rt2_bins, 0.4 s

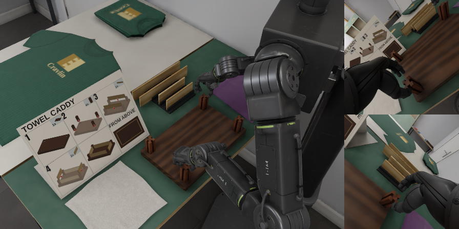R 357 -170 117, -4 2 -100, 96 -26 -4, 39, tips 12 14 104, 20 65 106, 6 65 105, -9 34 54, -18 32 49. L 269 185 116, 1 -2 -100, -95 31 -2, 39, tips 13 -13 104, 20 -65 105, 5 -65 105, -8 -34 55, -18 -33 49. Base. Camera 7 800 1106, 31 -60 -74, -89 -46 0

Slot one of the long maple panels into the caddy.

0 128 128 138 128 128 128 132 128 128 128 128 128 128 128 128 128 128 128 128 128 127 129 128 128 137 128 128 128 133 128 128 128 128 128 128 128 128 128 128 128 128 128 128 128 128 128 128
